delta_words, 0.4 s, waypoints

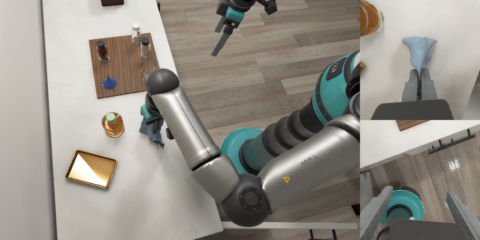R 170 552 507, -13 99 3, 18 0 98, 80. L 4 667 265, -4 100 -3, 88 5 47, 3. Camera 765, 10 91 40, 99 -11 0

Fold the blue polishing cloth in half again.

R right 0 L up 4 tipaway 3 ccw 13 tipright 5 close 3
